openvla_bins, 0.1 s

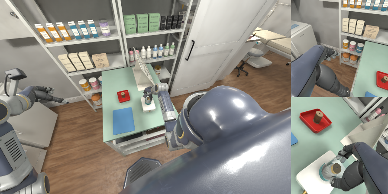R 24 5 818, 0 62 78, -53 -66 53, 48, tips 16 14 124, 24 78 125, 6 77 125, -10 43 56, -22 42 50. L -403 -6 446, 29 10 95, 84 45 -31, 96, tips 15 12 123, 21 -106 124, 4 -106 125, -13 -107 122, -28 -104 102. Base. Head -36 52. Camera 759, 0 -62 -79

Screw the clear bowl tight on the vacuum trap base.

128 128 128 128 151 158 89 128 128 128 128 128 128 128 128 128 128 128 128 128 128 128 128 128 128 128 128 128 255 128 128 128 128 128 128 128 128 128 128 128 128 128 128 128 128 128 128 128 128
